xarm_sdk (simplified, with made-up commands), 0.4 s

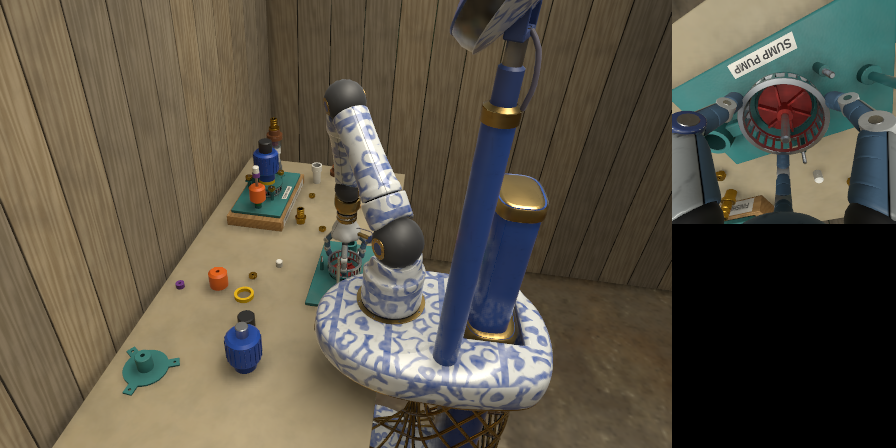R 202 -326 66, 0 0 -100, 83 56 0, 99, tips 0 -58 147, 51 28 147, -50 27 147. Base. Camera 94 875 1042, 9 -81 -57, -99 -14 3
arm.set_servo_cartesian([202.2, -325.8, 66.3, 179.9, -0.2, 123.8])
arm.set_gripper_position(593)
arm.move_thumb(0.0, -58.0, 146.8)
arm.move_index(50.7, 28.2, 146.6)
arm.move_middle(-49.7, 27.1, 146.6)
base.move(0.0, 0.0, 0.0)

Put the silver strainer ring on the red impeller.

arm.set_servo_cartesian([202.2, -326.2, 64.4, 179.9, -0.1, 123.7])
arm.set_gripper_position(505)
arm.move_thumb(0.0, -44.2, 146.3)
arm.move_index(32.9, 18.7, 145.7)
arm.move_middle(-32.0, 16.9, 144.8)
base.move(0.1, 0.2, 0.0)
